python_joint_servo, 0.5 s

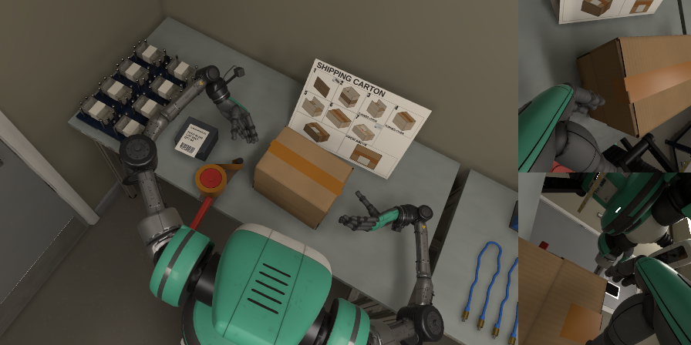R joints 54 48 -49 75 -24 101 5, 459 -139 981, 14 99 0, -98 14 14, 96, tips 15 -12 123, 21 106 124, 4 106 125, -13 107 121, -28 104 102. L joints 107 56 -103 65 -35 95 -155, 493 254 1040, -72 -63 -29, -60 36 72, 96, tips 15 13 123, 21 -104 125, 4 -106 125, -12 -107 121, -28 -104 102. Torso joints 230. Base. Camera -80 20 2122, 41 12 -91, 44 -90 8
right.servo_j([0.938, 0.834, -0.860, 1.316, -0.418, 1.760, 0.084])
right.gripper.move(0.096)
right.move_thumb(0.015, -0.012, 0.123)
right.move_index(0.021, 0.106, 0.124)
right.move_middle(0.004, 0.106, 0.125)
right.move_ring(-0.013, 0.107, 0.121)
right.move_little(-0.028, 0.104, 0.102)
left.servo_j([1.876, 0.970, -1.794, 1.138, -0.607, 1.650, -2.705])
left.gripper.move(0.096)
left.move_thumb(0.015, 0.013, 0.123)
left.move_index(0.021, -0.104, 0.125)
left.move_middle(0.004, -0.106, 0.125)
left.move_ring(-0.012, -0.107, 0.121)
left.move_little(-0.028, -0.104, 0.102)
torso.move(0.230)
base.move(0.000, 0.000, 0.000)

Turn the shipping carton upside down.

right.servo_j([0.960, 0.748, -0.886, 1.205, -0.481, 1.798, 0.016])
right.move_thumb(0.016, -0.013, 0.123)
right.move_ring(-0.012, 0.106, 0.122)
left.servo_j([1.815, 0.960, -1.792, 1.178, -0.618, 1.570, -2.718])
left.move_index(0.021, -0.105, 0.124)
left.move_ring(-0.012, -0.106, 0.121)
